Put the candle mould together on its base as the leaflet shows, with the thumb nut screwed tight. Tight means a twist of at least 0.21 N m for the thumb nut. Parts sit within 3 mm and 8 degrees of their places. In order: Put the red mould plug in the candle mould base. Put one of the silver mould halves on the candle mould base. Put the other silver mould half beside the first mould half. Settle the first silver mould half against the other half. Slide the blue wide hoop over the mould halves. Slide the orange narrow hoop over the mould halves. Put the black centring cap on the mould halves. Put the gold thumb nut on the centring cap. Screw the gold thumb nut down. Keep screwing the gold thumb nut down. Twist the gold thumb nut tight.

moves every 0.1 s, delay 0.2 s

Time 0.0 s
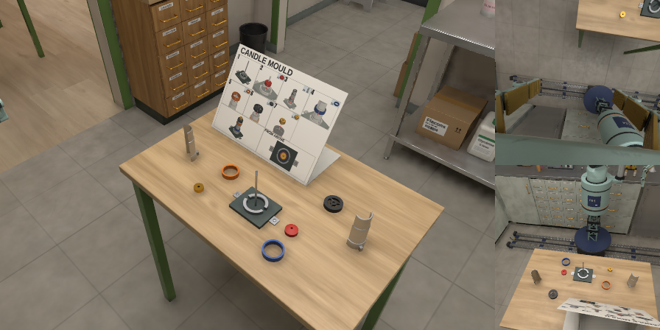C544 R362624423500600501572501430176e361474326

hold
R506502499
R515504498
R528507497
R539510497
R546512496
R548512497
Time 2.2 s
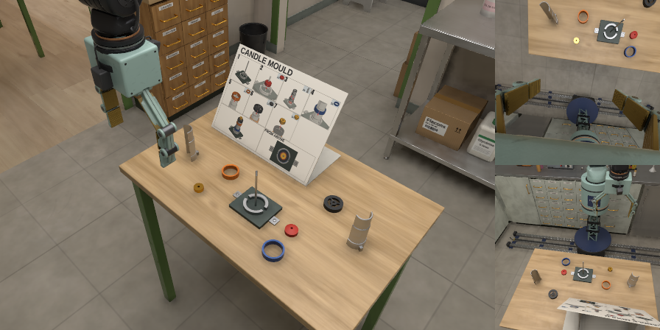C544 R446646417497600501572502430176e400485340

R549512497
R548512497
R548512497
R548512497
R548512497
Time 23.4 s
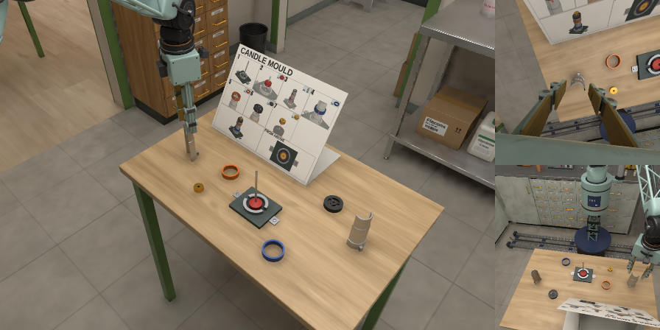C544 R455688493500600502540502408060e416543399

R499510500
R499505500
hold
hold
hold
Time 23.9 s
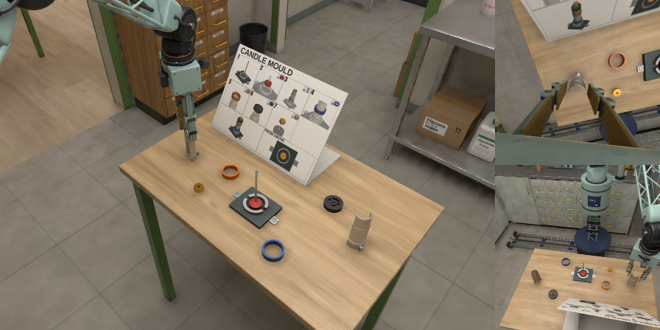C544 R455695492500600501540501408056e417546401

R500500500500500500482
hold
hold
hold
hold
hold
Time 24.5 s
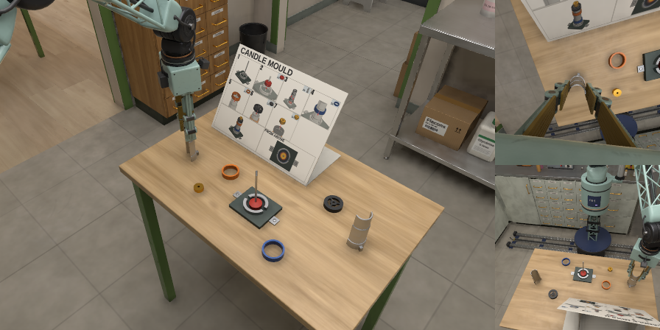C544 R455695492500600502540502408043e416546401

R500500500500500500493
R500500500500500500504
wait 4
R501493498
R502486497
R504477496
R505475495500498500500
R508482492500492500500
R510492490500486500500
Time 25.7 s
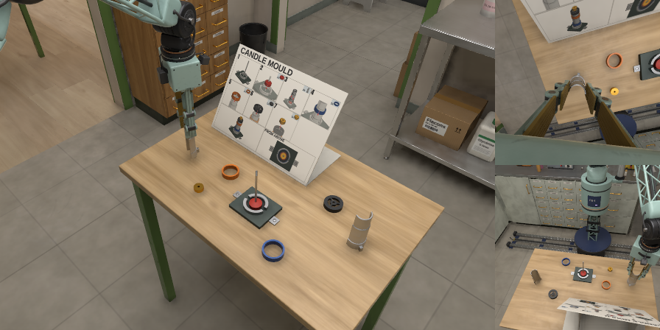C544 R456690491500600502540502408043e416543399

R512499488499483501500
R512500487499482500500
R511500488500482500500
R510500488500483500500
R510500488499483500500
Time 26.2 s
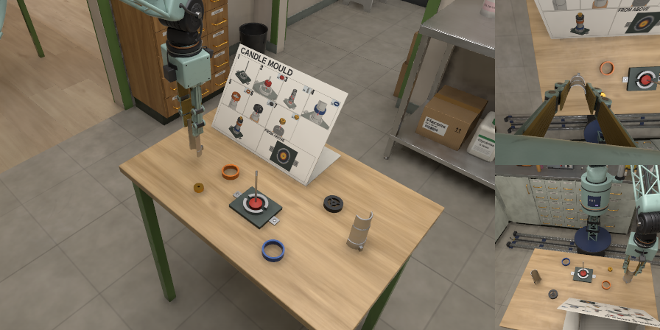C544 R460685486499600502558502419043e419538394

R510498487499483499500
R510498488500482499500
R510498488500482500500
R511499488500482500500
R512500488499483500500
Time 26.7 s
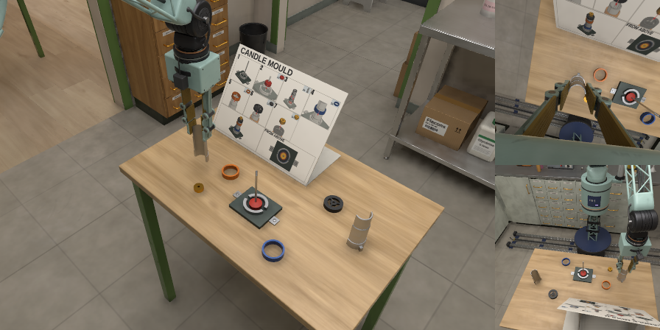C544 R467685479499600502584502445043e422536391

R512500488500483500500
R512500488500482500500
R511499487500482500500
R511499488499483499500
R511499489499483499500
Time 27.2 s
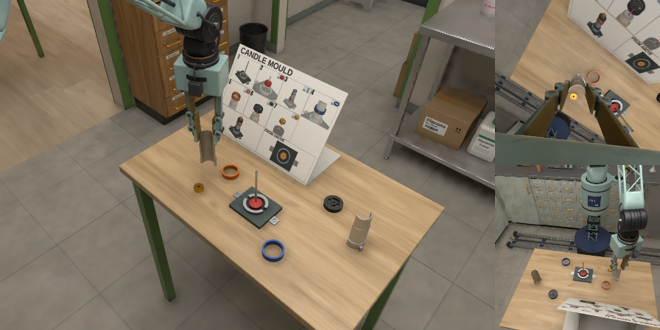C544 R473685472498600502597502476043e426534387

R511499489500482500500
R511498488500482500500
R512499488500483500500
R511499488500483500500
R511499488500482500500
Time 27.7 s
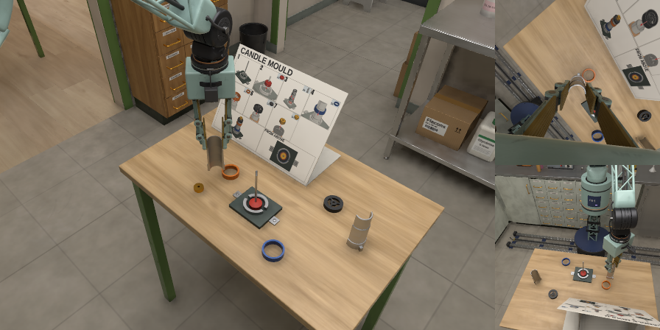C544 R479684466498600501600502509043e429532384

R510499488500482500500
R511499487499483499500
R511500487499483499500
R511499488500482500500
R512500489500482500500
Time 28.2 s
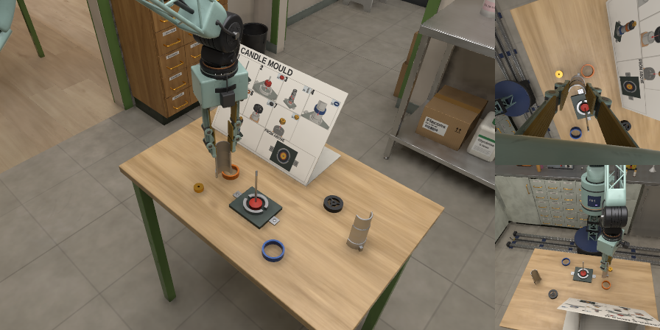C544 R485684460498600500591502541043e433530380

R512500488500483500500
R514501486500486500500
R517501483500489500500
R520502480500494500500
R522503478
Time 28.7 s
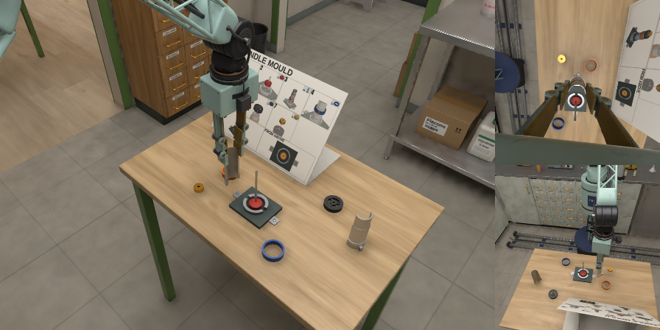C544 R492684453498600500574501568043e437529377

R523504478
R523505479
R519505482
R514503487
R507502493499500499500
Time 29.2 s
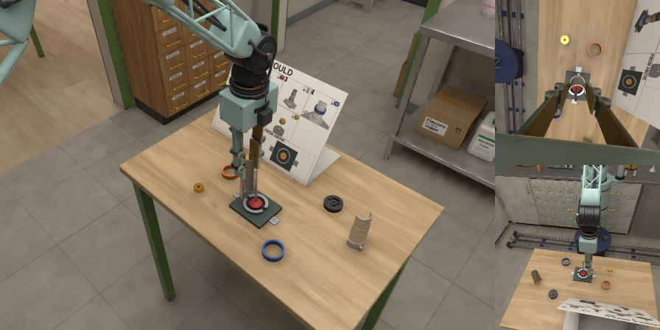C544 R504686442497600500570502572043e444529371

hold
hold
hold
hold
R500500500500499500500
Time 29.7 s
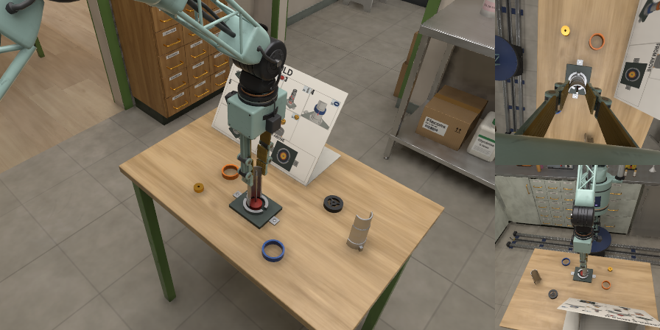C544 R507687438498600500570502572043e446530369

R499500500
R499501500
hold
R500502500499499500500
R500503500
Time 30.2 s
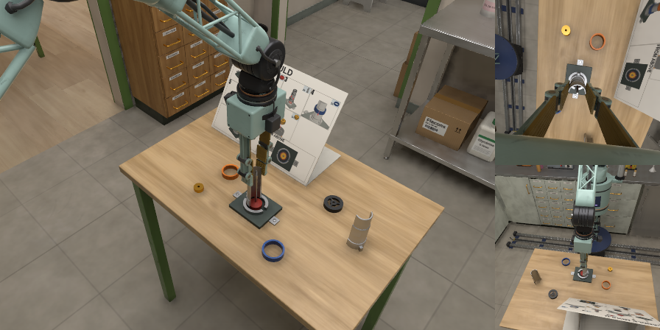C544 R507688438498600499569502572043e446530369

R500504500500500500500
R500503500
R500502500
R500502500
R500503500
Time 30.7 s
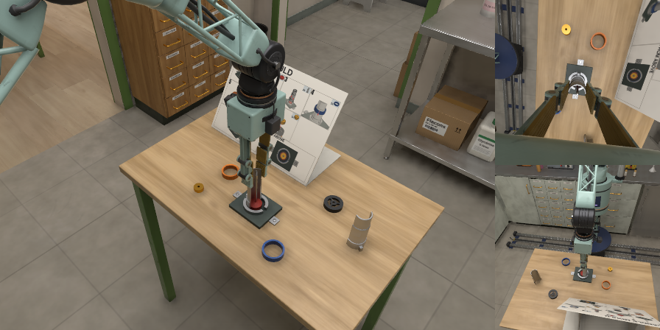C544 R507689438498600499569502573043e447531370

R499503500
R500503500
R500503500
R500503500
R500503500
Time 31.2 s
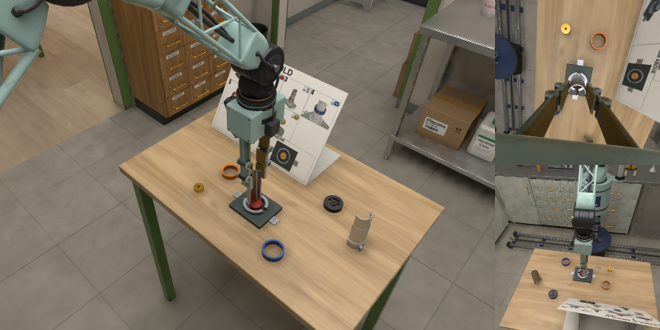C544 R507691439499600499569502573043e447531370

R500502500
hold
R500501500
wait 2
R500502500500500500523
hold
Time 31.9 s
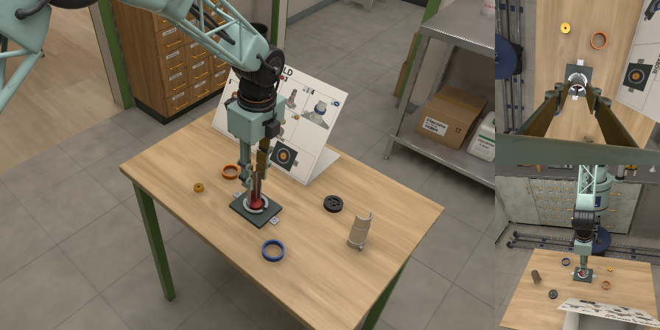C544 R507692439498600499569502573043e447532371

hold
R500501500
hold
hold
hold
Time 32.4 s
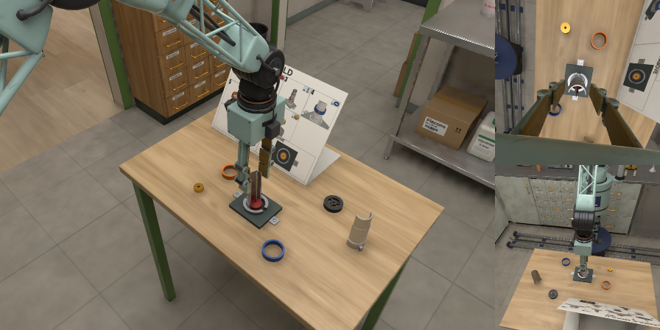C544 R507692439498600499569502573066e447532371

hold
R500490499
R500480499
R500467499500501499500
R502463499
R514467494500503500500
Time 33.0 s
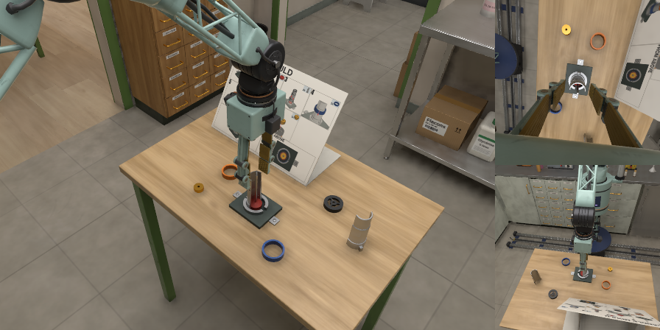C544 R507687438499600499569501573066e446530370

R528478488500506501500
R537489484500508501500
R539494483499509501500
R540498483500509500500
R542503483500510500500
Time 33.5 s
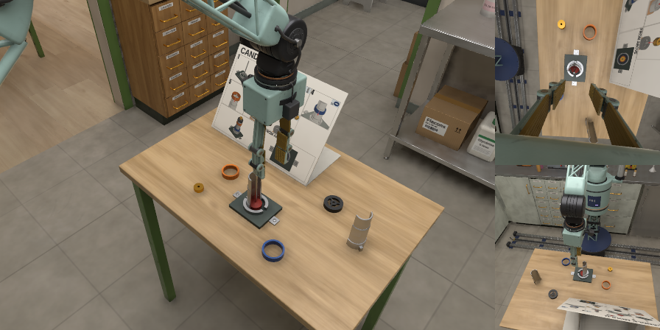C544 R519674433499600500575501566066e448525363

R541504481500511499500
R541503482500511499500
R540503482500511499500
R541503482500511499500
R540502481500510498500
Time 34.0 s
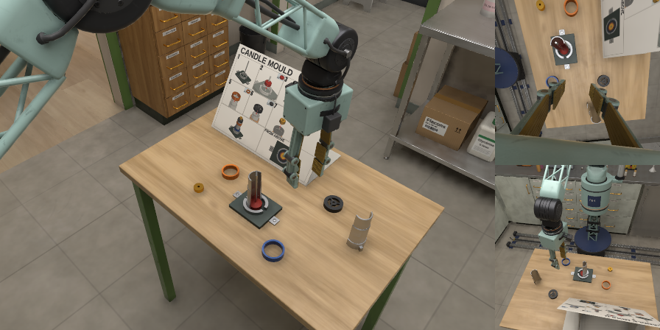C544 R538674425498600500586502552066e461532358

R539502481500510498500
R539501481500511498500
R539504481500510499500
R537510483500508499500
R532517484500506499500
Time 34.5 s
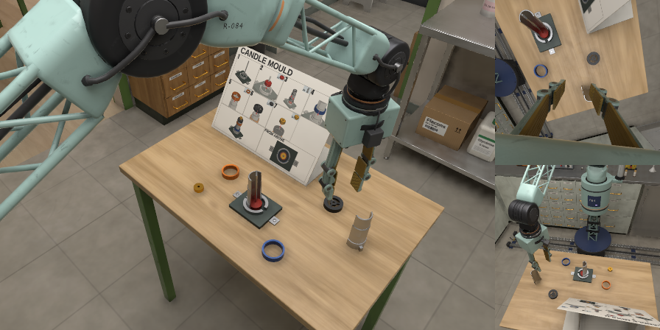C544 R562675414498600500595502532066e473541352

R524519488
R516517491
R507510496
hold
hold
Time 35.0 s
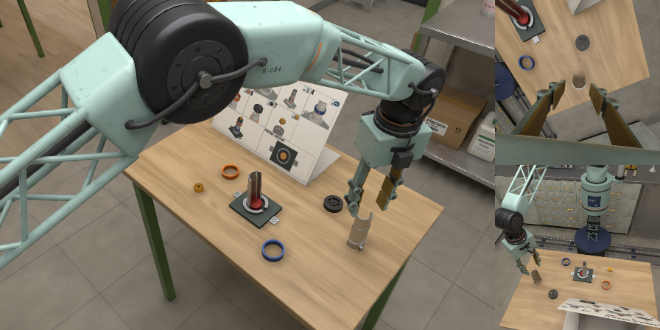C544 R574682407497600500597503525066e483553349

hold
R501505501500500499496
R501510500499500499493
R501517500
R500520500500500500491
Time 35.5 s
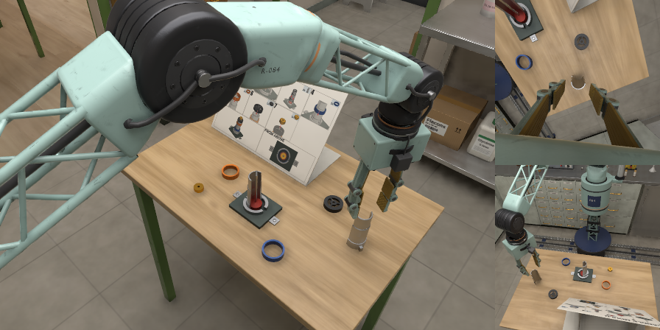C544 R575684407499600500597501525066e483553349

R501518500
R501514500500500499500
R501507500
R500502500
hold
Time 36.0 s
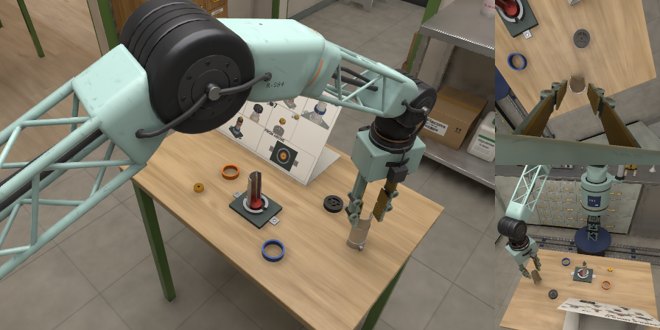C544 R576693407499600500597501525056e485558350

hold
R500500500500500500482
hold
hold
hold
hold
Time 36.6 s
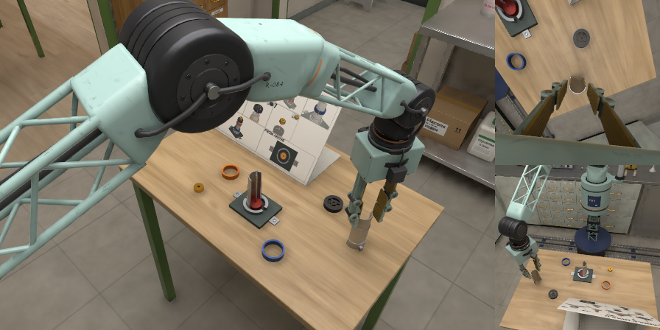C544 R576693407500600500597500525050e485558351

hold
R500500500500500500493
R500500500500500500504
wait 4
R499493500
R498485500
R495476502500499500500
R491474504500498500500
R482481508499495500500
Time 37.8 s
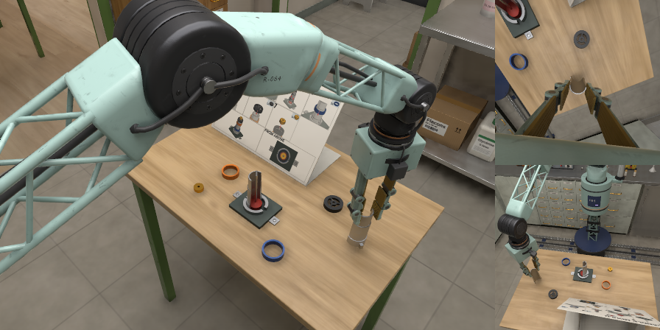C544 R575689407500600500597500525043e484556350

R473491510499492501500
R469499512499490501500
R467499512500490501500
R467498512500490500500
R468498510500490500500
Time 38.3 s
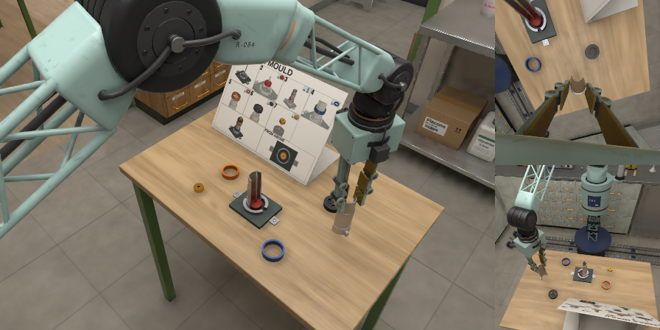C544 R563683412501600499593500537043e476546352

R468498510500490501500
R468498510499490502500
R468498511499490501500
R468499511499490501500
R468499510500490501500
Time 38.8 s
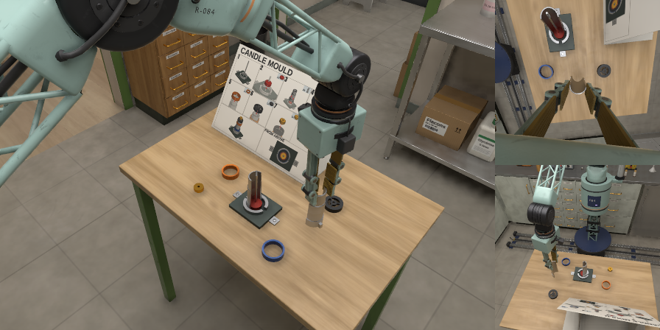C544 R546682418501600500584499554043e466536355

R468500511500490501500
R468498511500490501500
R468499512500491501500
R470501515500494501500
R471503517499497501500
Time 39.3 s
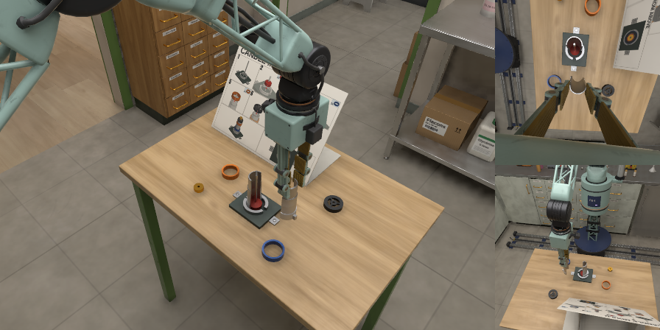C544 R530682423502600500574499568043e456529359

R473505519
R475505519
R480503517
R485502513501500501500
R492501507
